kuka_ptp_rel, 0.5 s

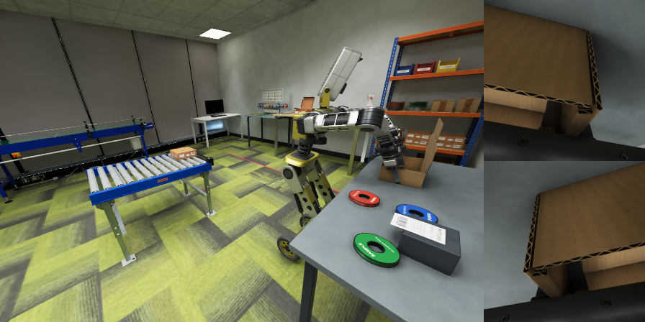R joints 102 11 -120 103 68 -60 98, 460 -8 825, 41 3 -91, -4 100 1, 10. L joints 88 58 -106 121 55 -68 76, 445 228 825, 41 3 -91, -6 100 0, 9. Torso joints 350. Base. Camera 516 -1115 1282, -70 62 -36, 68 73 -6

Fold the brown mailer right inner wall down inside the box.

R: PTP_REL {A1 -0.03, A2 0.14, A3 -0.04, A4 -0.10, A5 0.00, A6 0.08, A7 -0.21}
R: GRIP(6.2)
L: PTP_REL {A1 -0.31, A2 -2.12, A3 0.73, A4 -4.04, A5 1.22, A6 1.75, A7 -3.12}
L: GRIP(6.2)
